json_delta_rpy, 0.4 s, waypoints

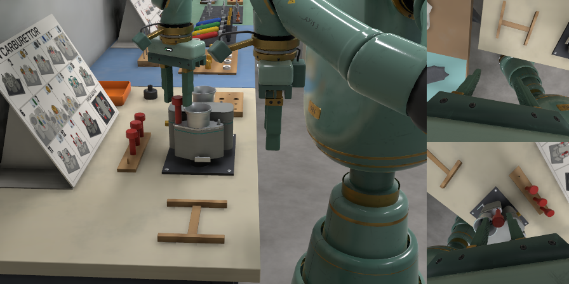R 423 -62 152, 0 0 -100, 69 -72 0, 36. L 325 246 193, 0 0 -100, -28 -96 0, 72. Base. Camera 590 1008 529, -20 -89 -40, -98 22 -1

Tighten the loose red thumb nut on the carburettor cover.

{"right": {"position": {"x": 0.0, "y": -0.3, "z": -0.5}, "rotation": {"roll": 0.0, "pitch": 0.0, "yaw": 0.9}, "grip": 0.27}, "left": {"position": {"x": -0.1, "y": -0.2, "z": 0.1}}}
